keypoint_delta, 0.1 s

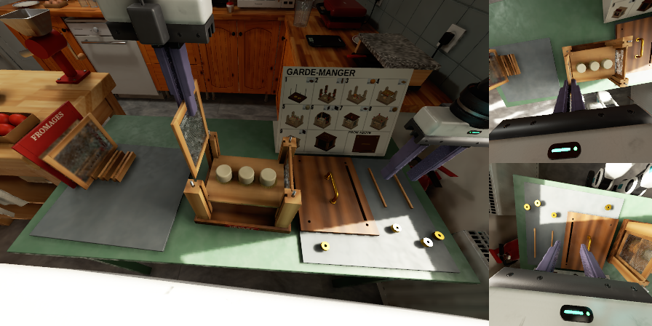R 362 349 236, 0 100 0, -100 0 6, 50. L -108 212 296, 0 100 1, 99 0 -11, 5. Base. Head 6 53. Camera 547, 0 80 61, 100 0 0

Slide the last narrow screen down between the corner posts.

R500500500 L501508500495500500505500499 E500500
